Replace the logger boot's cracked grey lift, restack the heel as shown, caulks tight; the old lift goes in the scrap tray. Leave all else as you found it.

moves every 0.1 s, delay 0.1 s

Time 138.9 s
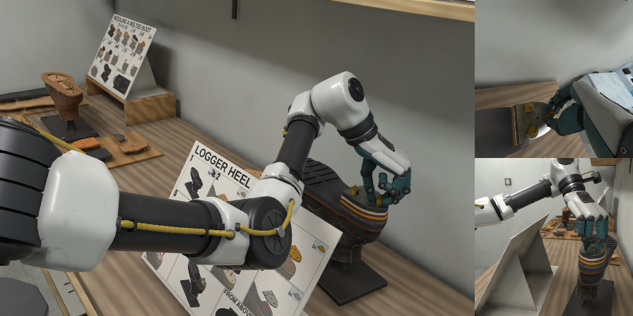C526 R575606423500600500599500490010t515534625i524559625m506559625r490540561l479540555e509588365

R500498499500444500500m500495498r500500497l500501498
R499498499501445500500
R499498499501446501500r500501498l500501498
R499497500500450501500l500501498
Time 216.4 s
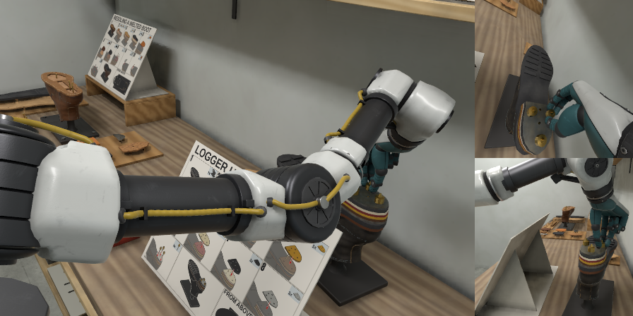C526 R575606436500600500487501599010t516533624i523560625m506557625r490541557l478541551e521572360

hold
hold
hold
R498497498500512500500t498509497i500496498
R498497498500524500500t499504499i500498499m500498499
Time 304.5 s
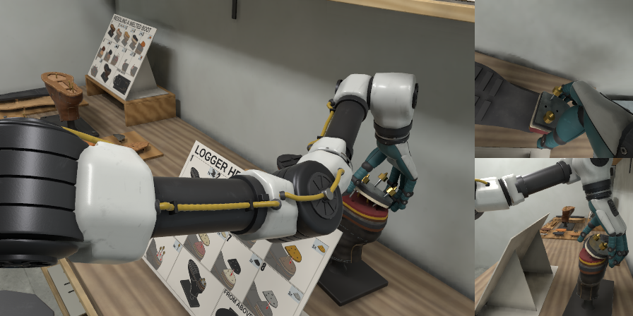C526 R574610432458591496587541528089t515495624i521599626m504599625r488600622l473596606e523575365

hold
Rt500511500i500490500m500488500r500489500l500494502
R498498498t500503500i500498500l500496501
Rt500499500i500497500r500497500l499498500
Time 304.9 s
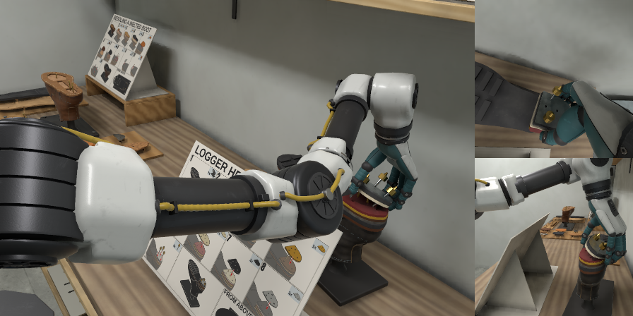C526 R574610432458591496587541528067t515506625i521588626m504587625r488588622l473589609e523575365

Rt500499500i500502500m501500500r500497500l499500499
Rt500505500i500499500m500499500r500496500l499500499
Rt500511500i500497500m500497500l499501498
Rt501514500i500494500m500496500l499502498
Rt500511500i500496500
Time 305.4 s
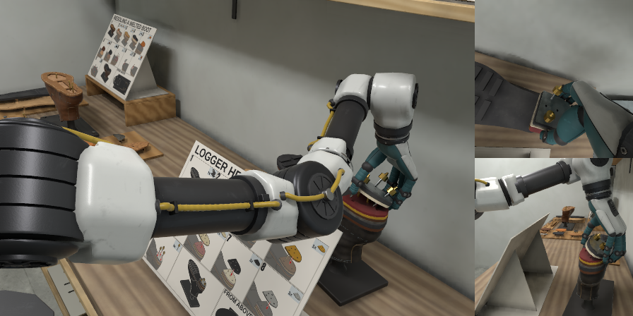C526 R574610432458591496587541528064t515508625i521587626m504586625r488584622l473583611e523575365

Rt500510499i500494499m500494499r500498500l500498499
Rt500506499i500494499m500494499l500496500
Rt500505499r500499500l500496500
Rt500501500i500497500m500498500r500502500l500499500
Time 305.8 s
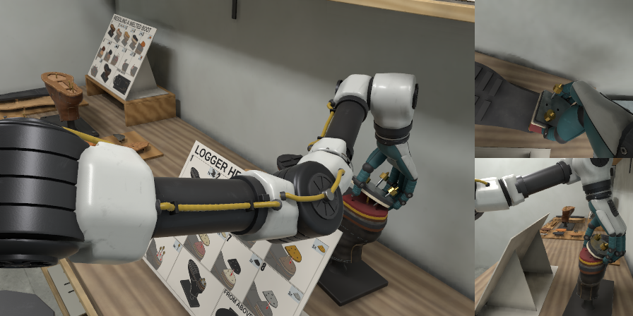C526 R574611432458591496587541528054t515515625i521584625m504584625r488583622l473582609e523575365

Rt501501500i499497500m500495500r500499500l500497500
Rm500496500r500499500
Rt501500500i500498500r500500499
Rt499500500
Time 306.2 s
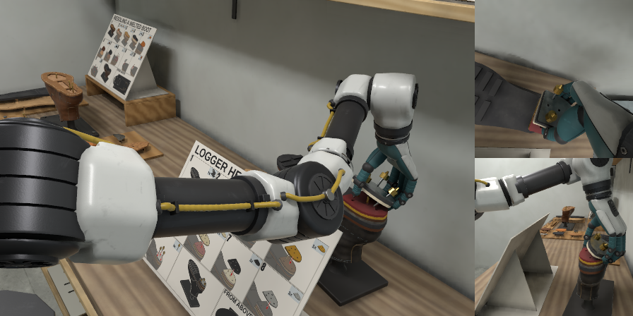C526 R574610433458591496587541528054t515514624i521584625m504583625r487583622l472578609e523575364

Rt499500500
R497496498
R497495498
R498492498m500496500r500500501
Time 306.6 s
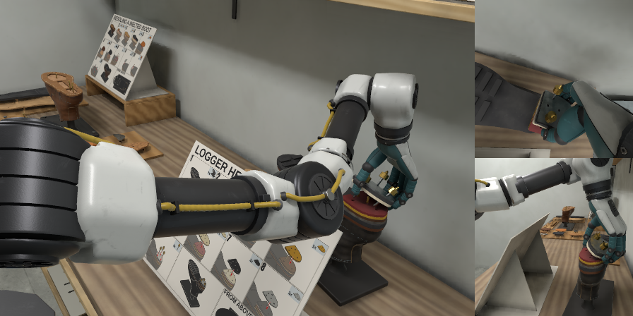C526 R574610433458591496587541528057t515512624i522584625m504583626r487583621l472578609e523575365

R499489498t500502500
R499487498500500499500
R498487498501500497500
R498488497501499495500
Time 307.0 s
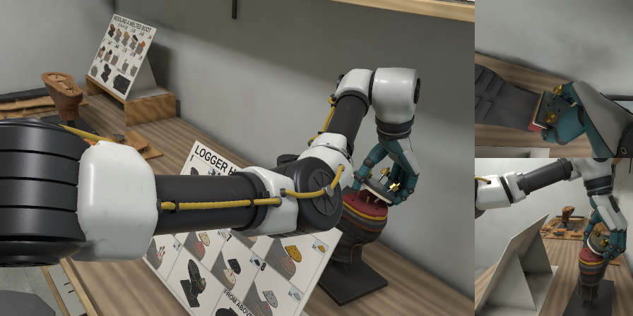C526 R574608433458591496587541528056t515511624i521584625m504582626r487584622l472578609e523574366

R498489496501499492500
R497489495501498490500
R496489495502497489500
R496488495502497489500
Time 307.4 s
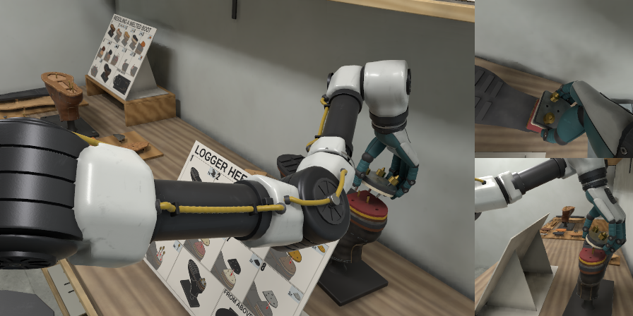C526 R574604432468595496590532530057t514510624i521584625m504581626r487584622l472578609e526576361

R496489495502498489500
R496490496502498489500
R495490496502497489500
R495490496502497489500
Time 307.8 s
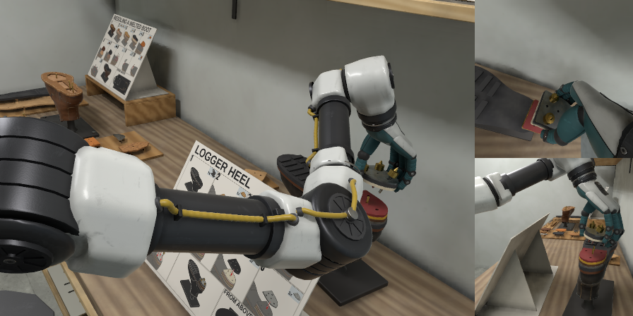C526 R574601431484599498593516534059t514509624i522584625m504581626r487584622l472577609e530577352

R496490496502498490500
R497492497501498492500
R498495498501499495500
hold
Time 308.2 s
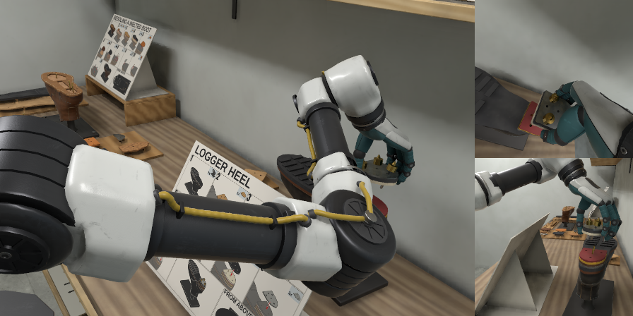C526 R573598430498600500593502538059t514509624i522584625m504581626r487584622l472577609e534576345

R498497499
R498497499
hold
hold
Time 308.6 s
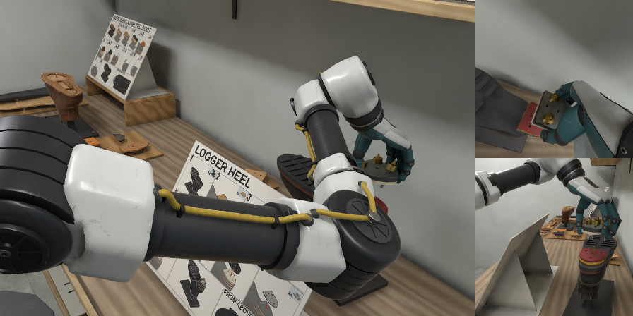C526 R573598430499600500593500538059t514509624i522584625m504581626r487584622l472577609e534575344

hold
hold
R501497499
hold
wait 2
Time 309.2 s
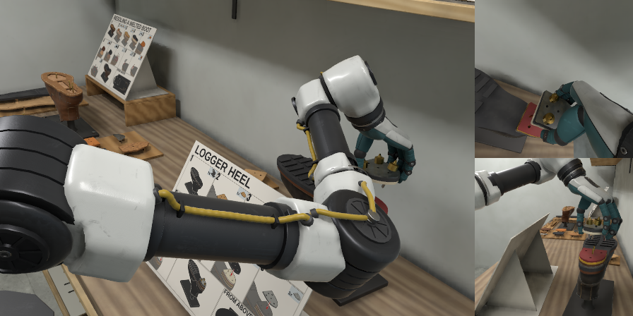C526 R574598430499600500593500538059t514509624i522584625m504581626r487584622l472577609e534575344

hold
R494496500
R489493502500499499500
R480489504
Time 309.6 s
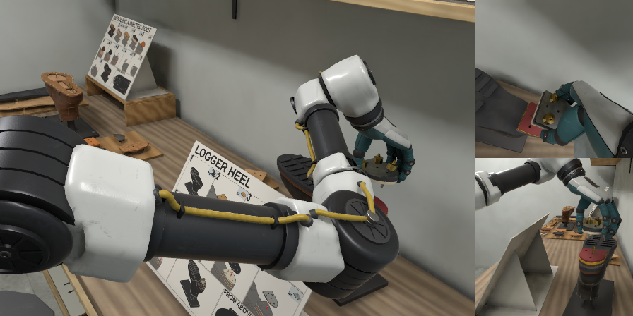C526 R572598430499600500593500538059t514509624i522584625m504581626r487584622l472577609e534575344

R473486505500498500500
R468485507
R467485508500498500500
R464487510
